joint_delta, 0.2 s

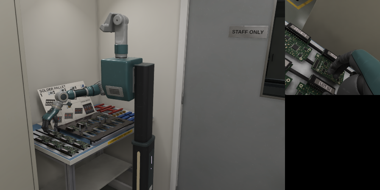R joints 55 20 -77 87 68 -53 -19, 493 120 49, 0 0 -100, 19 98 0, 34, tips 14 22 124, 24 71 125, 6 72 125, -10 40 66, -21 39 59. Torso joints 808. Base. Camera -602 1187 669, 39 -89 -26, -91 -41 2

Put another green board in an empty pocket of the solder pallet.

R490497497488495511493495t501503500i500496500m500496500r500499499l500500500 B500500500
